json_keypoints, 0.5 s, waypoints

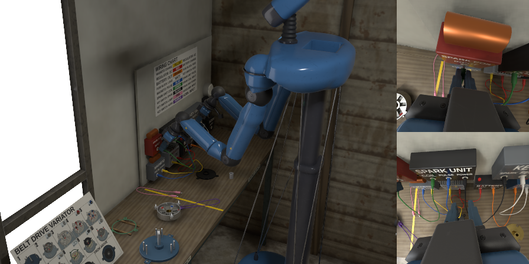R 542 -139 271, 54 9 -84, 17 -99 0, 26. L 615 110 210, 54 0 -84, 0 -100 0, 11. Base. Camera -463 1941 1256, 39 -82 -41, -90 -43 1
{"right": {"points": [477.6, -149.1, 371.6, 538.0, -116.0, 270.7, 545.7, -161.1, 270.9]}, "left": {"points": [550.8, 110.0, 311.4, 615.2, 94.4, 210.1, 615.2, 125.0, 210.1]}, "base": [0.0, 0.0, 0.000]}

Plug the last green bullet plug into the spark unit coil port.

{"right": {"points": [477.5, -149.0, 371.6, 537.9, -116.0, 270.7, 545.5, -161.1, 270.9]}, "left": {"points": [556.0, 109.9, 312.3, 620.2, 99.7, 210.9, 620.2, 119.7, 210.9]}}
